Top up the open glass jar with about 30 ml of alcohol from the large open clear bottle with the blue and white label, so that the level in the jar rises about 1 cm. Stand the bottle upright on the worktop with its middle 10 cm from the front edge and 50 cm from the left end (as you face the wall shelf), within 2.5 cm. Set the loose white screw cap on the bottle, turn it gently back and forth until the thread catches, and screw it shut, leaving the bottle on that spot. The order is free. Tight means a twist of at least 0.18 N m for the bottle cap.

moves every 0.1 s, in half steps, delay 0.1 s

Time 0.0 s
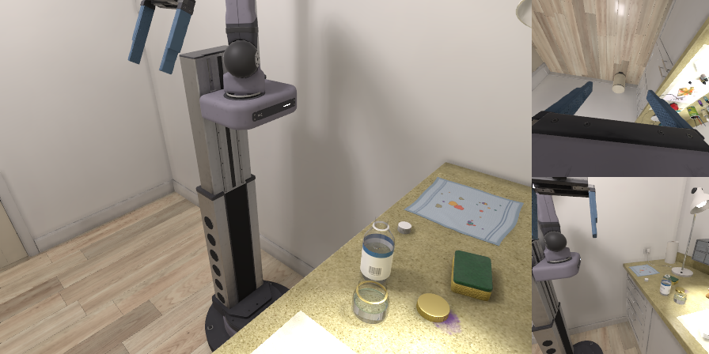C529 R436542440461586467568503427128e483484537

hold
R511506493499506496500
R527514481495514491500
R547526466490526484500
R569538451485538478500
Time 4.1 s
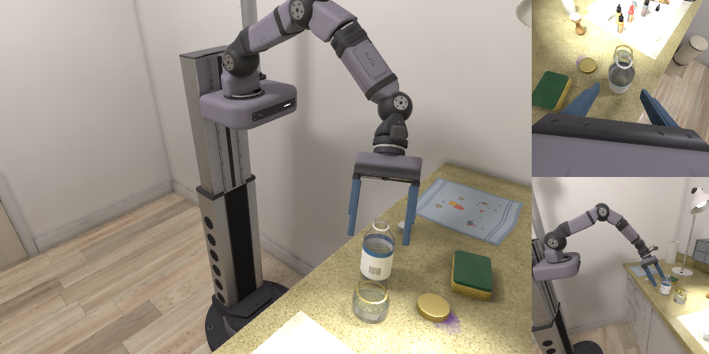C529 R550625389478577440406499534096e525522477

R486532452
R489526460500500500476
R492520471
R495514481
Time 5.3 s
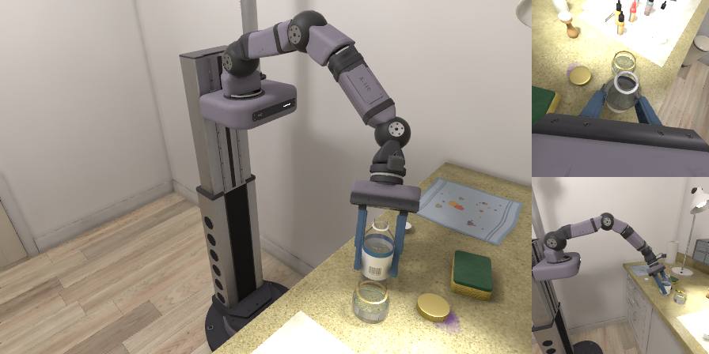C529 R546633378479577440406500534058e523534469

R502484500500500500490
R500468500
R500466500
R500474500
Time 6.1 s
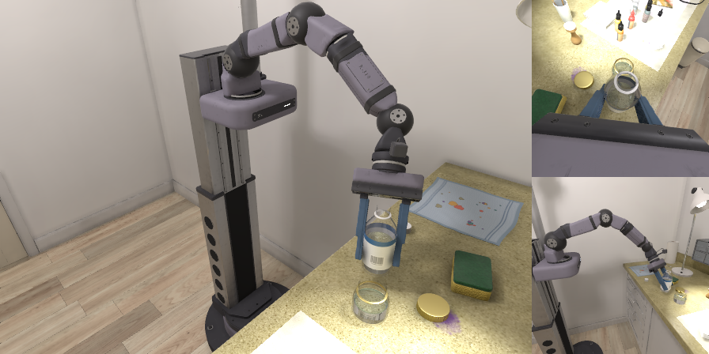C529 R546626377478577440406500534058e523529470

R509498495503502494500
R519498491506502487500
R530498486509502477500
R539498481512504469500
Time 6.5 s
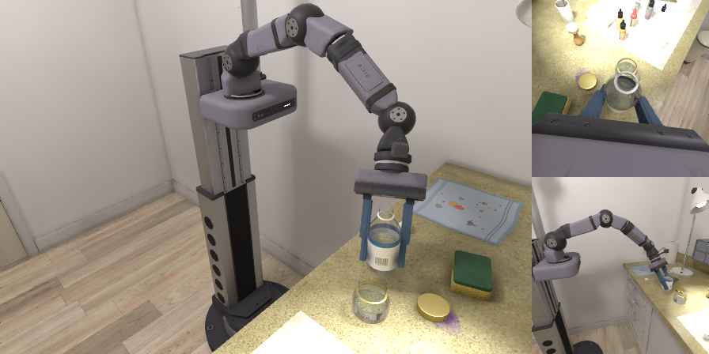C529 R549626376483580443406505535058e522530470

R545496478515504466500
R550496477515504464500
R550494475515504464500
R548494476515504464500
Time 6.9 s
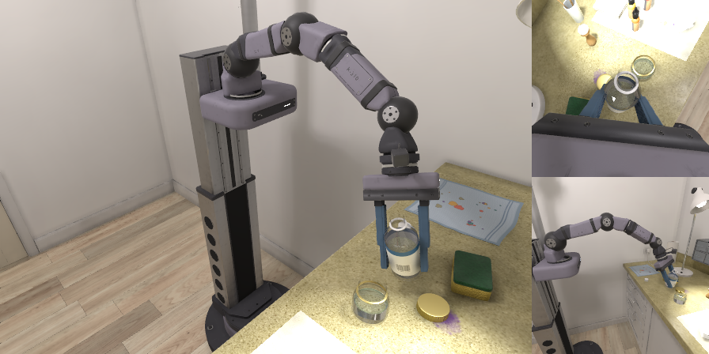C529 R559625371502588452412524540058e519534466

R539496481513502463500
R528500486513502463500
R515504492513504461500
R507504495513504461500
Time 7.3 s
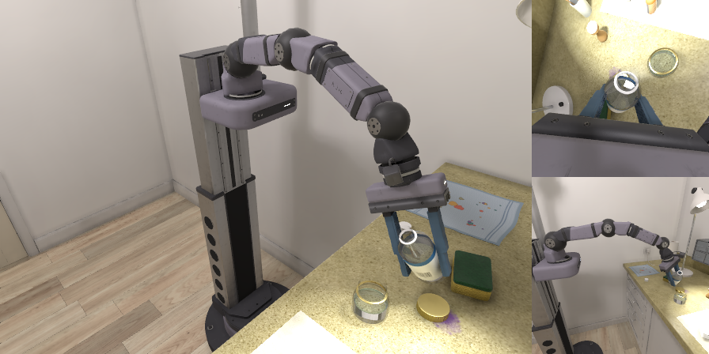C529 R566625367525588461422542545058e515541461

R501506496515504464500
R501506496515504464500
R504508499513504463500
R506506499513502465500
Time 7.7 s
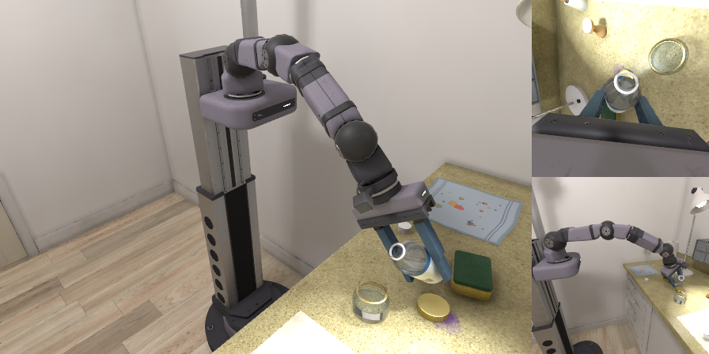C529 R567627366548582468437557553058e508544457

R506506501510502469500
R504504499508502473500
R504502501507502481500
R504502501506500487500
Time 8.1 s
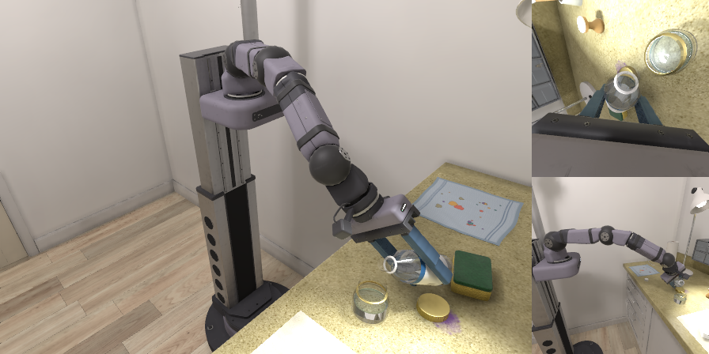C529 R568628366564572473451565558058e502549454

R502500500503500492500
R500502502501500496500
hold
hold
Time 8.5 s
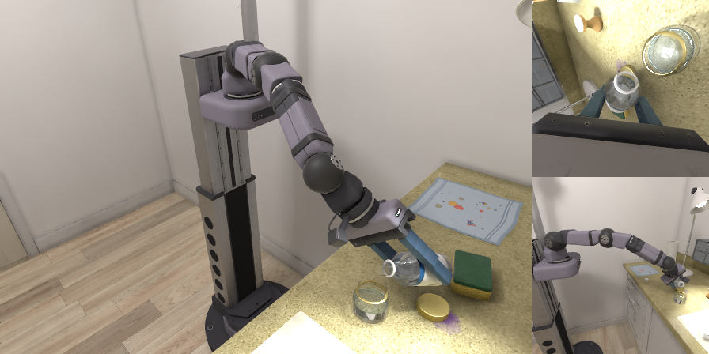C529 R568629366567569474454567559058e501552453

hold
hold
hold
hold
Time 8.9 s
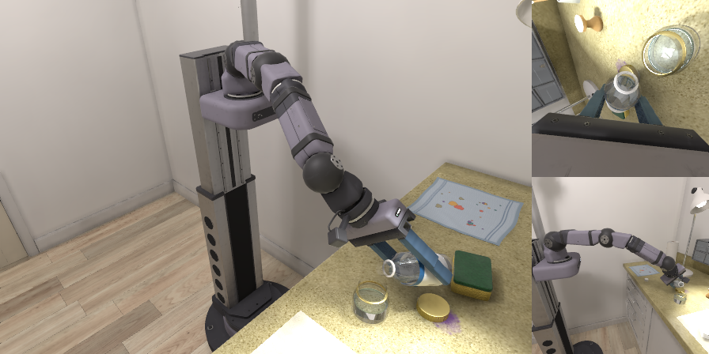C529 R568629366567569474454567559058e501552453

hold
hold
hold
hold
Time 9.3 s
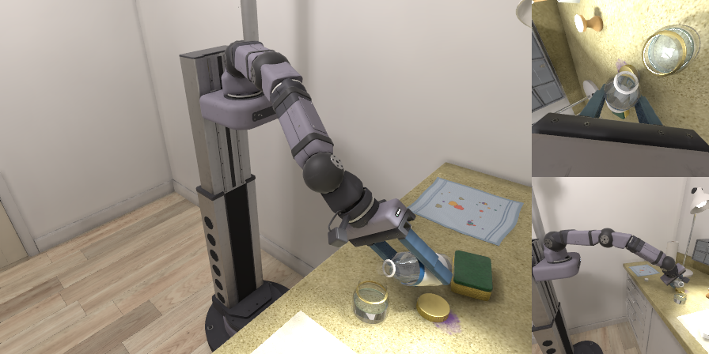C529 R568629366567569474454567559058e501552453

hold
hold
R500496500503500494500
R502494502506500489500
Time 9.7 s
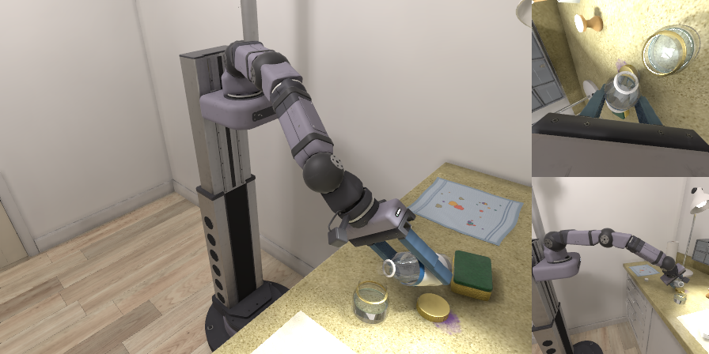C529 R568629366568569474455567559058e501552453

R502492502506500487500
R502492502506500485500
R502490502504500484500
R502490502504500484500
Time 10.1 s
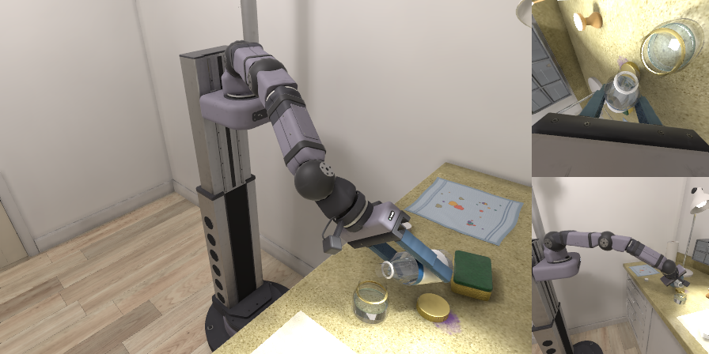C529 R569627367574563477462568562058e499555453

R504490503506500487500
R502490500506500487500
R502488500504500486500
R500490500504500488500
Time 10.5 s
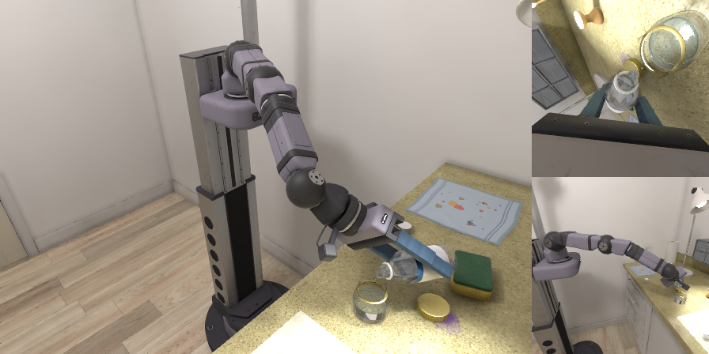C529 R569625367580556479469570565058e497559452

hold
hold
hold
hold
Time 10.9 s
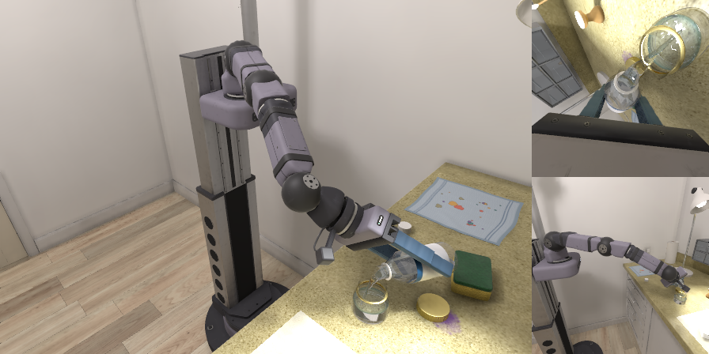C529 R569624367583553480472570565058e496561452

hold
hold
hold
hold
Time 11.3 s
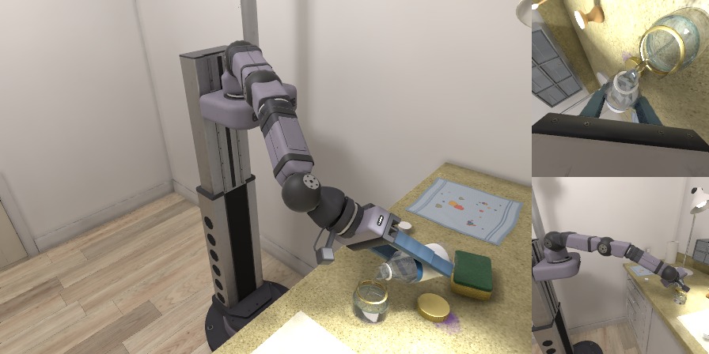C529 R569624367583553480471570565058e496561452

hold
hold
hold
hold
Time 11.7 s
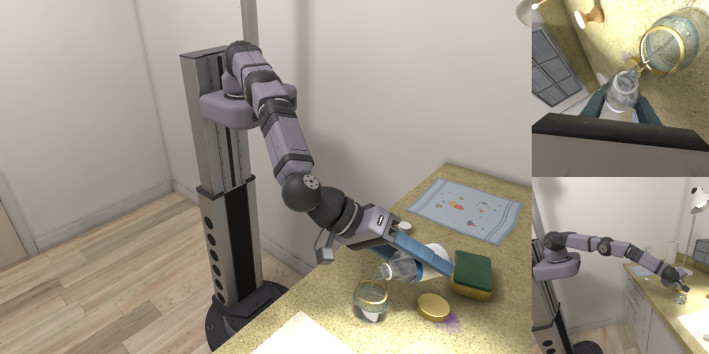C529 R569624367583553480471570565058e496561452

hold
hold
hold
hold
